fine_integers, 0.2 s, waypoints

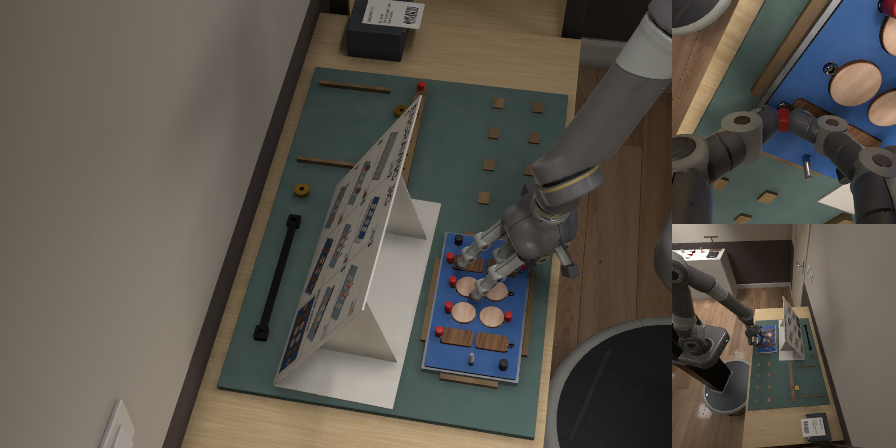R 355 184 58, 18 -9 -98, 68 73 6, 3, tips 0 -15 175, 30 94 177, 0 12 177, -30 95 177. Base. Camera 86 1221 1487, 32 -53 -78, -88 -47 -4
35537,18361,5810,10830,27362,-259,349,0,-1498,17486,3034,9400,17658,0,1181,17680,-3034,9452,17655,0,0,0

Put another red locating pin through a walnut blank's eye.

35537,18361,5210,10805,27355,-224,0,0,-1140,17434,3034,9455,17672,0,591,17461,-3034,9414,17672,-9,-2,-3
